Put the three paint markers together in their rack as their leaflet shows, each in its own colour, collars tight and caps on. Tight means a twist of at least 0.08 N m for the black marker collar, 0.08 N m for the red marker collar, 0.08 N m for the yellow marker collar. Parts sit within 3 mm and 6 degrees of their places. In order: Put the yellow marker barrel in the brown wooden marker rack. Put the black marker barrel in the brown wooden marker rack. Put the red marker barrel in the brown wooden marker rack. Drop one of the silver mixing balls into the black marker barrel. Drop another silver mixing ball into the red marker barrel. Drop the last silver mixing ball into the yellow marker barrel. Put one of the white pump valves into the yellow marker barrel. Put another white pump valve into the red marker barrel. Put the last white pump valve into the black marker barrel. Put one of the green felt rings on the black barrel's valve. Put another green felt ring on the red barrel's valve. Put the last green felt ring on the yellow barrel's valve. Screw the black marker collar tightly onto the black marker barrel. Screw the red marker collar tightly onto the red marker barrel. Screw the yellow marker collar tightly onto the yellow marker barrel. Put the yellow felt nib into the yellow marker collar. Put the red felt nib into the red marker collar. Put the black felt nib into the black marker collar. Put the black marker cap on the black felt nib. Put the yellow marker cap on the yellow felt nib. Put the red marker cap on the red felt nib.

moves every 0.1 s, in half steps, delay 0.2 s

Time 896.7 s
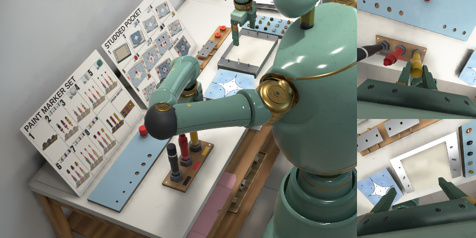C544 R524813678500600500558500582110e592758703 L472811568501600499544500590028e459741498

L500512500
hold
L499514497
hold
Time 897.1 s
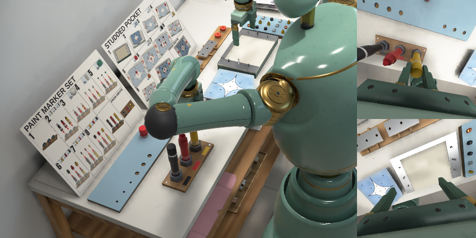C544 R524813678500600500558500582110e592758703 L472812568500600499544500590028e459741498

hold
hold
hold
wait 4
L501510498
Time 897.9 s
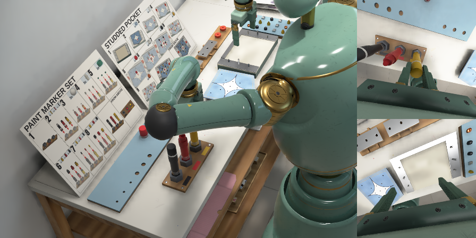C544 R524813678500600500558500582110e592758703 L472812568500600500544500590028e459741498

L501506498
L499504497
L499500497
L500498500
L500496500
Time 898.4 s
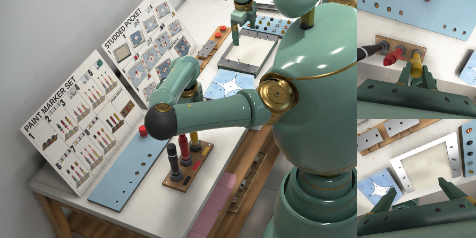C544 R524813678500600500558500582110e592758703 L472812568501600500544500590028e459741498

L500496500499500502500
L500496500
hold
hold
